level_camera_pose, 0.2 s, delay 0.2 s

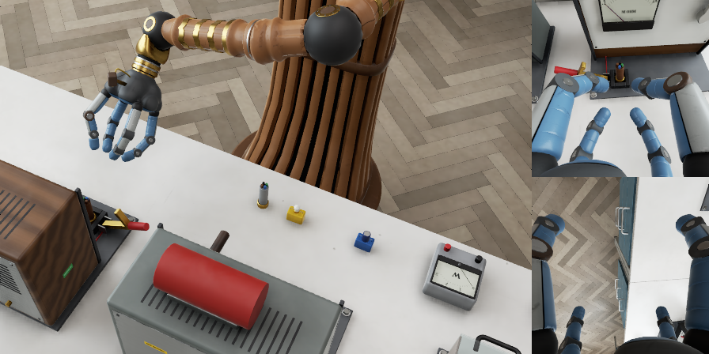R -503 887 1389, -6 99 -14, -92 -11 -37, 195, tips 0 -110 179, 109 0 179, 0 109 179, -109 0 179. L -289 1064 917, -37 64 -67, -84 -55 -6, 53, tips 0 36 179, 37 0 179, 0 -36 179, -36 0 179. Camera 2119, 4 78 62, 100 -5 0
R374722597494599486408489463195t500500500i500500500m500500500r500500500 L428766479463564433416445494053t500500500i500500500m500500500r500500500

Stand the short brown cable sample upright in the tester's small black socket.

R374722597494599485408489463195 L429764482463562431417444495054t500499500r499500500
